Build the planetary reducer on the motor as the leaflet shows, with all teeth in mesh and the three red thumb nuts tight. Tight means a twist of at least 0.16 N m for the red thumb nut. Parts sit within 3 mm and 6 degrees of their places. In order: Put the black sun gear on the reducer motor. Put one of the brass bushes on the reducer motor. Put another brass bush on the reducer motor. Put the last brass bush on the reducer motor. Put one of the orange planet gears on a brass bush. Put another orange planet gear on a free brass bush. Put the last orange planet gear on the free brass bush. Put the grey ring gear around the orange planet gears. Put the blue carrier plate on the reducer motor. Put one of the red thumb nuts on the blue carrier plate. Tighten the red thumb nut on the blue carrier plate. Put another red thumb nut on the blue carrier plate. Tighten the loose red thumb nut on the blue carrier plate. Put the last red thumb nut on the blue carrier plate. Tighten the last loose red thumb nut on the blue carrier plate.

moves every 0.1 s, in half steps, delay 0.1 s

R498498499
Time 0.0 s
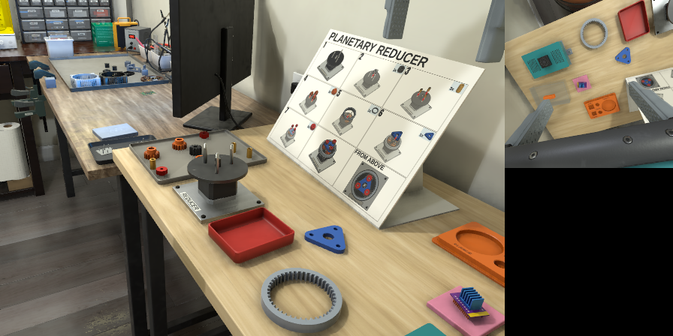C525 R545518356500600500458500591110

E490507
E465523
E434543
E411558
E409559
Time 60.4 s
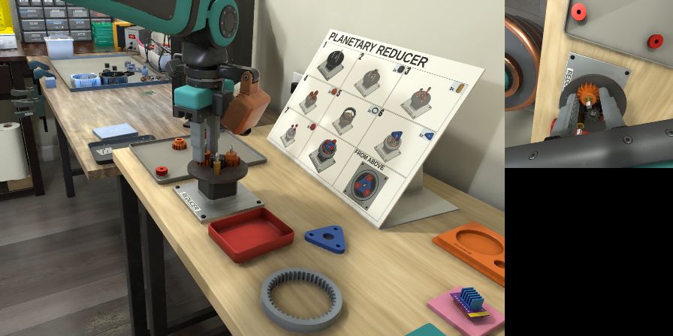C525 R482580424500600500549500587031

R493404513500488500500
R485396527500476500500
R471420556500462500500
R462454586500454500500
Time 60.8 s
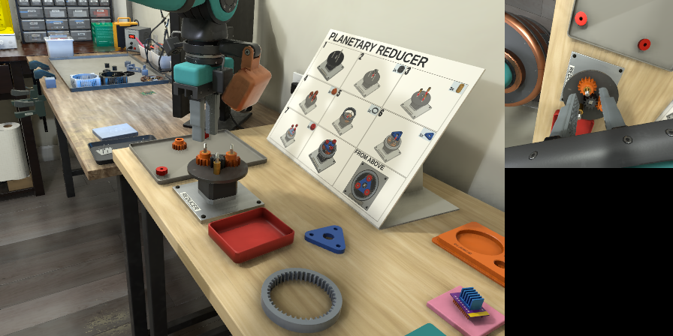C525 R481567426501600500542500591031

R456488609500448500500
R453510617501446502500
R451520620501446502500
R449526619500446502500
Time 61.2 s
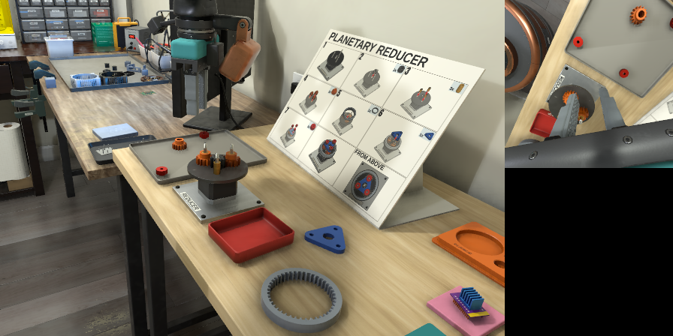C525 R475565442501600500517500599031

R447532620500446500500
R449540617502446500500
R450552611502446500500
R457566601502448502500
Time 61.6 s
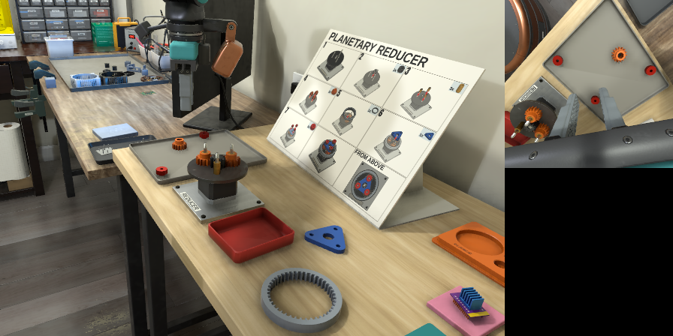C525 R467570461501600499488501599031

R465576577502450502500
R477580554502456500500
R485572527502470501500
R494558511
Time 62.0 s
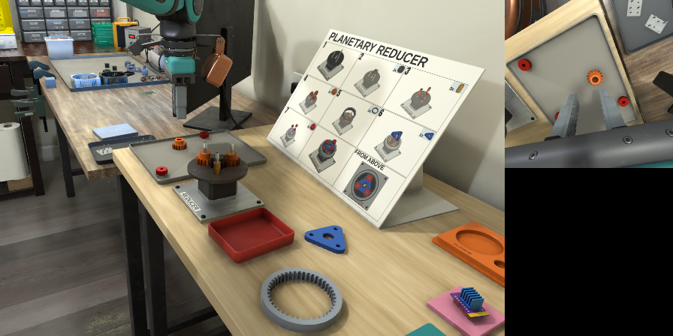C525 R462582473500600499462501593031

R497536501
hold
hold
hold
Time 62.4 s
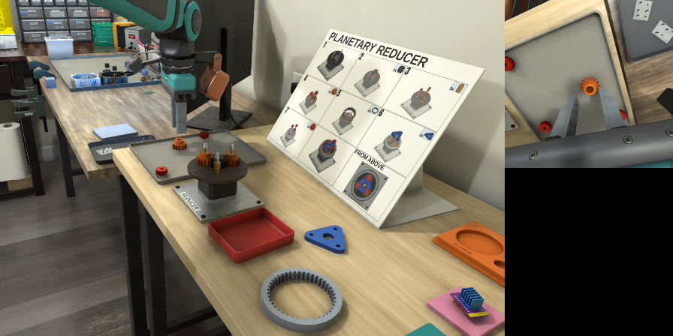C525 R462588474500600500458500591031

hold
R498510499
R498522499
R500532500
R500534500
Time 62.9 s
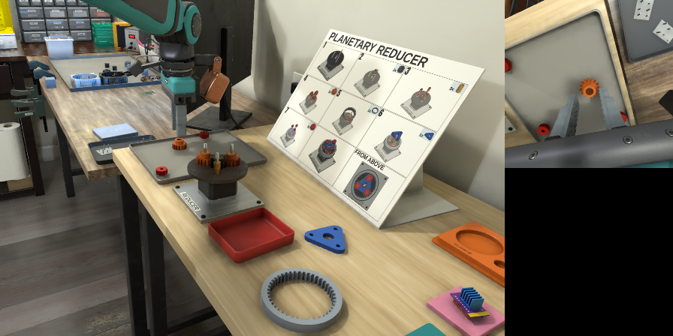C525 R462591474500600500458500591031

R500530500
R500524500
hold
R499506497
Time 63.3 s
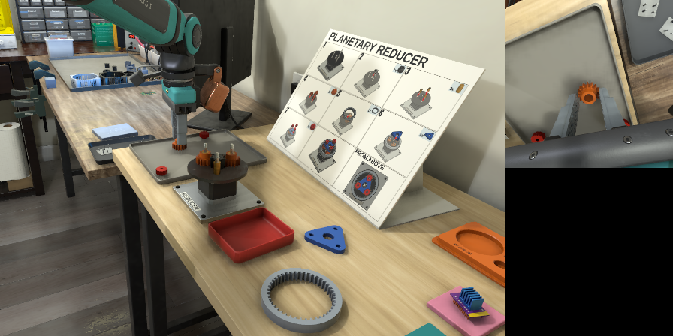C525 R462595474500600500458500591031

R499500497
hold
hold
R499498497500500500469
hold
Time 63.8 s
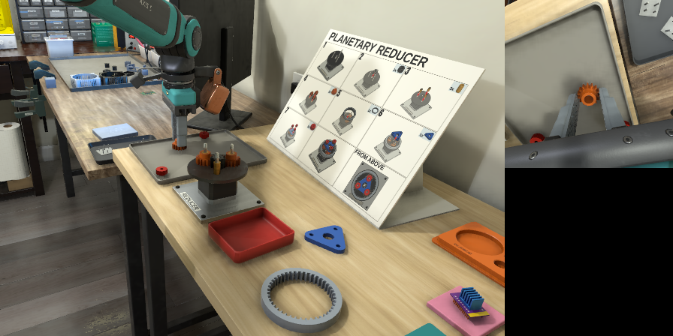C525 R462596474500600500458500591029

hold
hold
R501486498
R501466498
R501446498
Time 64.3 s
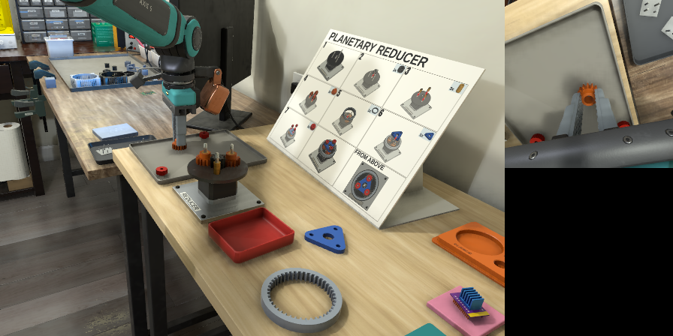C525 R462595474500600500458500591019

R501430498
R501438498
R501456498
hold
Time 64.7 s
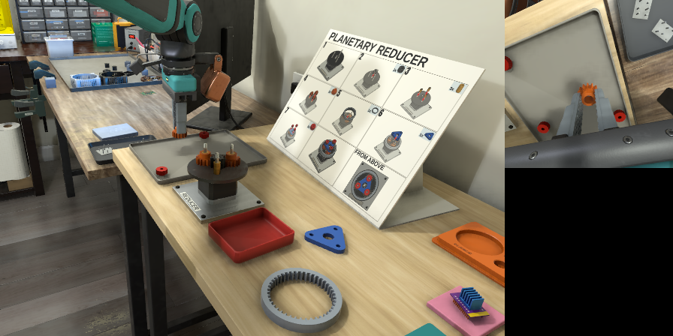C525 R462586474500600500458500591019

hold
hold
hold
R502470490500488500500
R506446478500474500500
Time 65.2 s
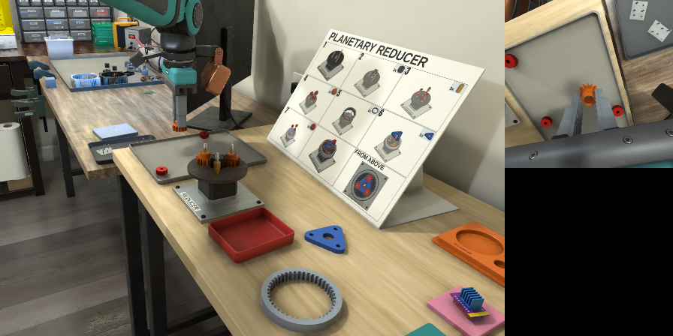C525 R462585474500600500458500591019

R514428460500462500500
R522428444500454500500
R531442428500452500500
R534452417500450500500
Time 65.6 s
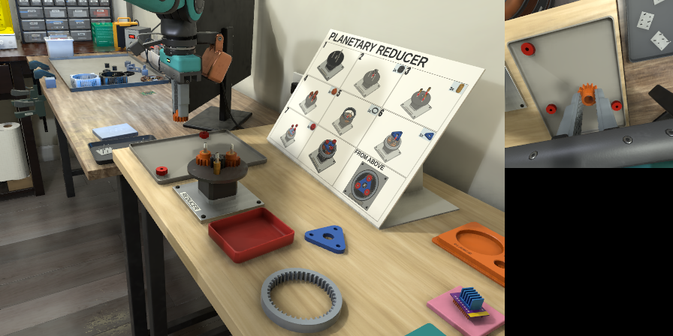C525 R465575469500600500442500581019

R536464411500450500500
R537470410500450500500
R537476410500450500500
R539478408500450500500
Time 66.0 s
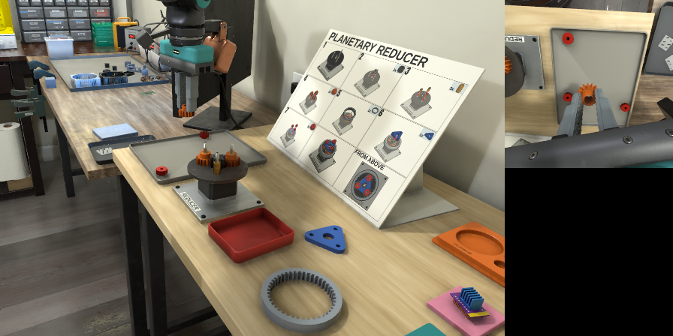C525 R470570456500600500422500563019

R539478406500450500500
R539478406499450498500
R538478403499450498500
R537480405499450498500
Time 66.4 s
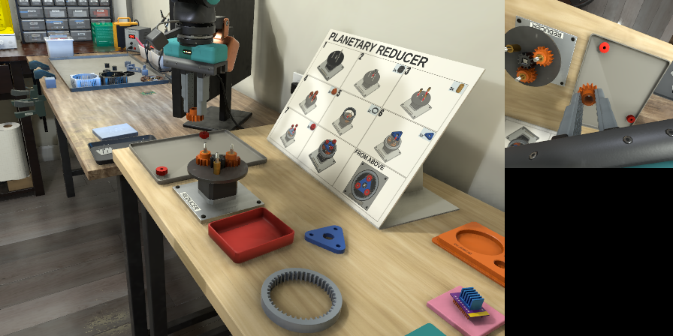C525 R476567442500600500408499540019

R536480406500450500500
R538480406500450500500
R537482407500450500500
R537486408500450500500
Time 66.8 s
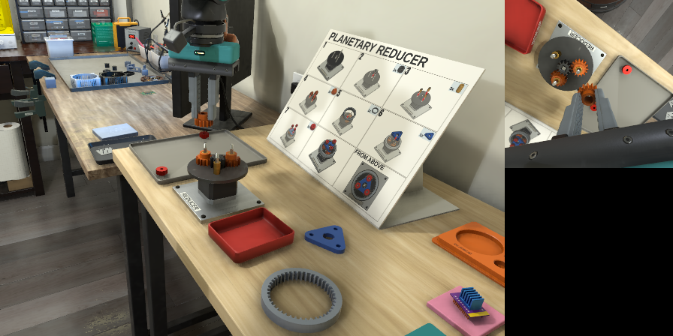C525 R482564428500600500401500514019

R534502420500454498500
R528520435500462498500
R519534459500474498500
R510536477
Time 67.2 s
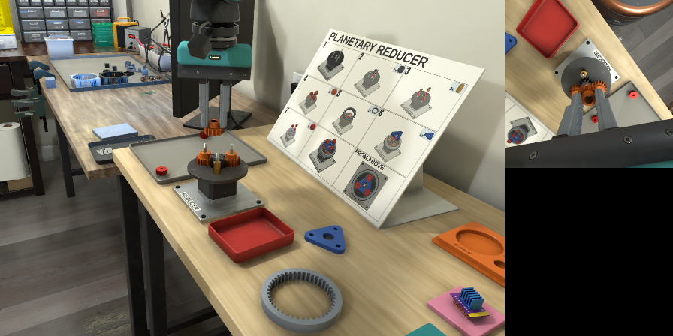C525 R487565416500600500401500490019

R503526490
hold
R500504498500500500500
hold
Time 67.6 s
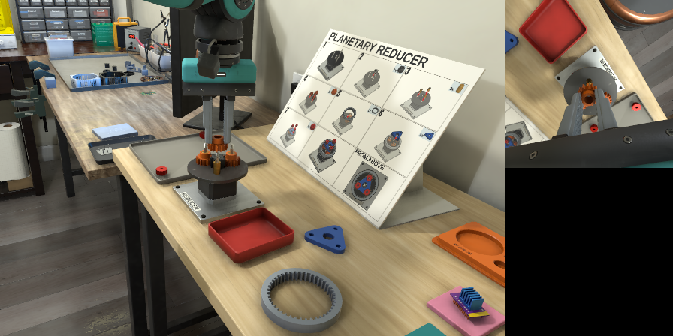C525 R488569414500600500401500486019

hold
R499508494514500500500
R497518492528500500500
R497524492530500500500
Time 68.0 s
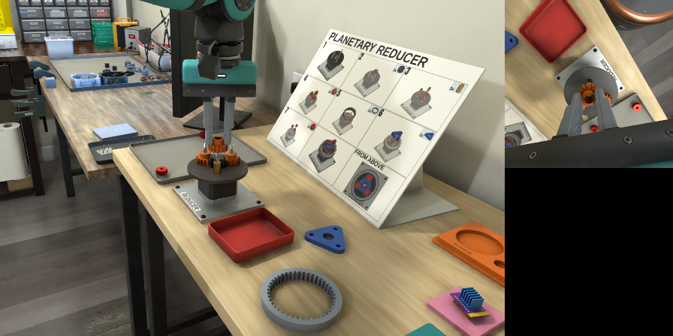C525 R489570414500600503401500486019

R497522493
R498516498
R498510500
hold
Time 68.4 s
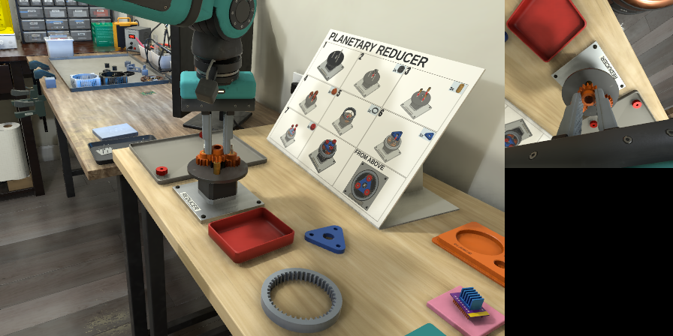C525 R488573413500599514401502486019

R498502498
hold
hold
hold
R498502500
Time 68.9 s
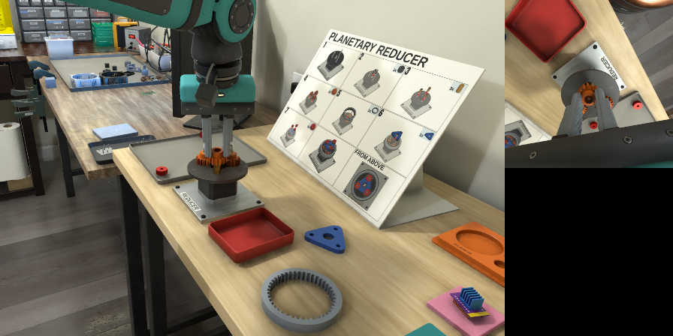C525 R488574413500599514401502486019

R500504502
R499506504
R499504504
R497502504496500499500
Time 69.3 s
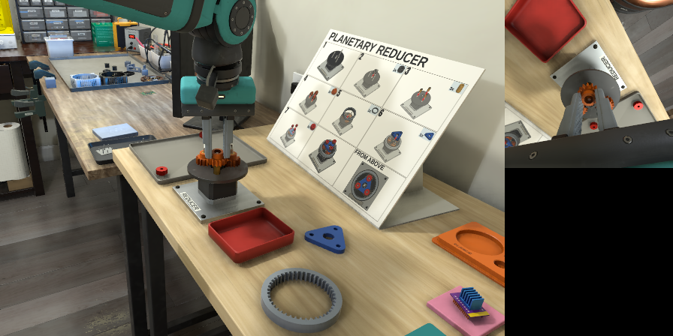C525 R488575414500599514401502486019

R500500502492500499500
R500502502486500500500
R500504500484500500500
R500508500482500499500
